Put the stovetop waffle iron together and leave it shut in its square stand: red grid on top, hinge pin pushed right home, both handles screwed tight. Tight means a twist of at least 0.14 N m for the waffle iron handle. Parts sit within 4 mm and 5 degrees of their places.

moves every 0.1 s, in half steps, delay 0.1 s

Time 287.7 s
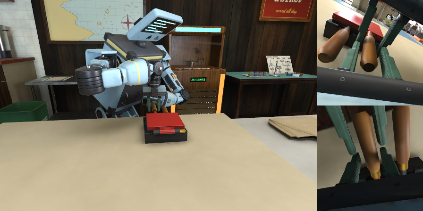C519 R493579468499600500600501510038e434530418 L493577472510499401405470490038e543592578

L500500500493500576500
L500500500493500576500
L501500501491500575500
L500500500490500576500
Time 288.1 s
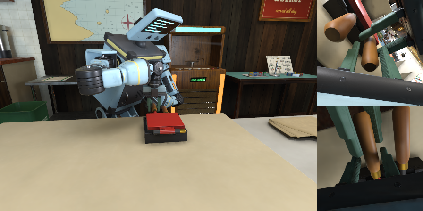C519 R493579468499600500600501510038e434530418 L493577472511500401433426493038e532600585

L500500500491500572500
L500500500496500544500
L500500500499500514500
hold
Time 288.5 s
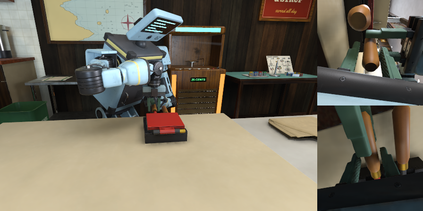C519 R493579468499600500600501510038e434530418 L493577472511499401482402499038e522605590

hold
L499498501
hold
hold
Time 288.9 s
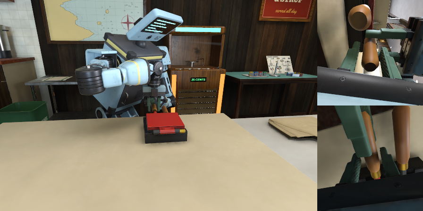C519 R493579468499600500600501510038e434530418 L493577472511499401482402499038e521606590

hold
L500500500500500500497
hold
L500500500500500500497
hold
